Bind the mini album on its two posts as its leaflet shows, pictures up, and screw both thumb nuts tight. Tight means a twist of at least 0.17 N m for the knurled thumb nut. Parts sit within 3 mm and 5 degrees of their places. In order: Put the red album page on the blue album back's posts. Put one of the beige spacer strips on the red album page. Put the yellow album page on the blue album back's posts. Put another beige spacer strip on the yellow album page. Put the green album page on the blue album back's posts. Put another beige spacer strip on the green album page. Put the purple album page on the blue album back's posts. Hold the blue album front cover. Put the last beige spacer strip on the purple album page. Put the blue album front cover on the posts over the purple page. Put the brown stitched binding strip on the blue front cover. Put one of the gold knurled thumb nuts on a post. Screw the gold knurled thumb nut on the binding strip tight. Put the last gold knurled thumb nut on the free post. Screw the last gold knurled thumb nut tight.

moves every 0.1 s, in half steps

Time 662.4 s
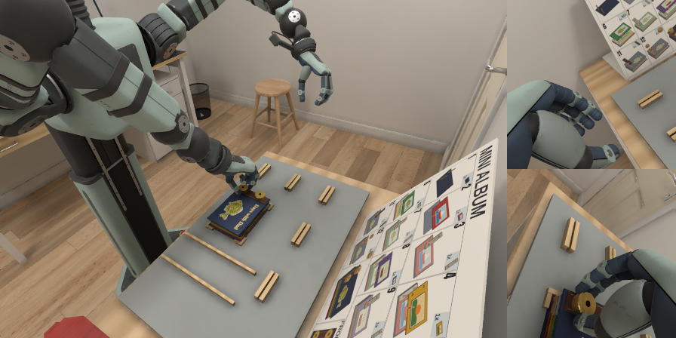C539 R484623382500600500586500552016t504523603i521549604m506555605r492534549e434516341 L530588423477591465417500556030t513482604i518439605m503439605r489439602e481524509

Rt500499500
Ri500501500m500501500
Rt501500500i499501500m500502500
Rt500498500i499503500m500504500
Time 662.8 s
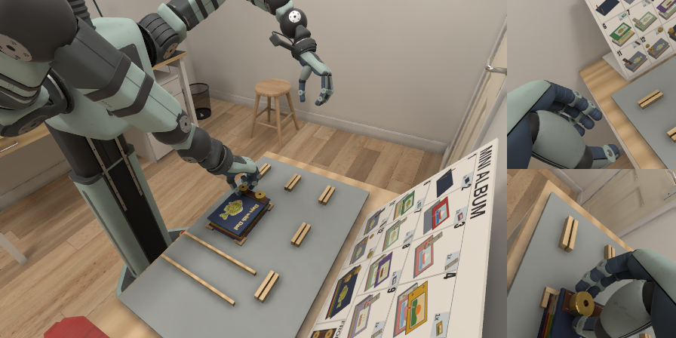C539 R484623381500600500586500551020t504521603i521552605m506557605r492534550e434516341 L530588423477591465417500556030t513482604i518439605m503439605r489439602e481524509

Rt503494500i500509500m500507500r500500502
Rt506493500i500511500r500500504
Rt507496501i499508500m499502500r500500504
Rt505499501r500500503
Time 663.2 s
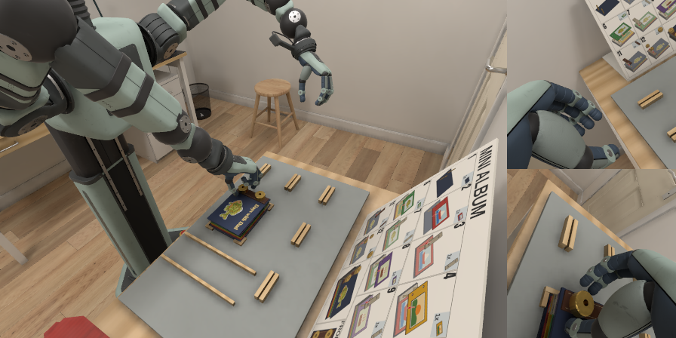C539 R484623381500600500586500551034t510515604i520562605m506563605r492534554e434516341 L530588423477591465417500556030t513482604i518439605m503439605r489439602e481524509

Rt503501501i499500501r500500502
hold
Rt501501500
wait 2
R497494499
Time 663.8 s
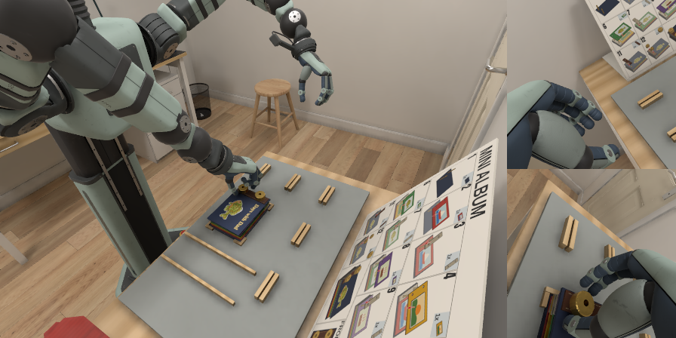C539 R484623381500600500586500551033t512517604i520562606m505562605r492534555e434516341 L530588423477591465417500556030t513482604i518439605m503439605r489439602e481524509

R499488498
R501478493
R505470488t501498500i500502500m500501500
R517462476t501495500i500505500m500505500
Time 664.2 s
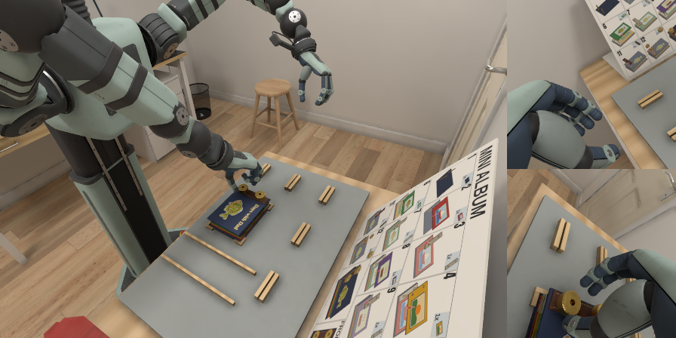C539 R485618380500600500586500551034t512516604i520563606m505563605r492534555e432513341 L530588423477591465417500556030t513482604i518439605m503439605r489439602e481524509

R529454464t500492500i500508500m500508500
R543448448t500490500i500510500m500510500
R551448437t500491500i500509500m500509500
R560448428
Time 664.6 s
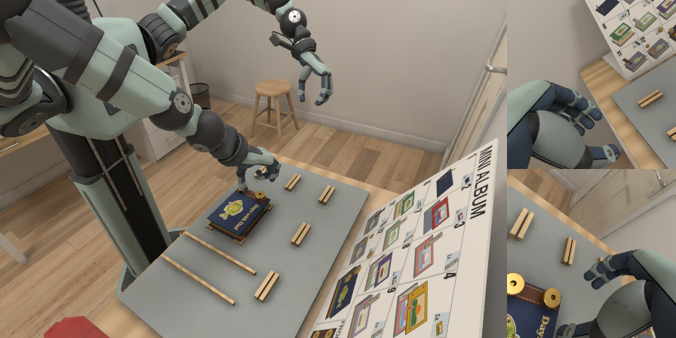C539 R495607368500600500586500551056t513505605i520574606m505574605r492534555e427510338 L530588423477591465417500556030t513482604i518439605m503439605r489439602e481524509

R560452426
R552460434
R541468448t500499500
R527476464500500500500
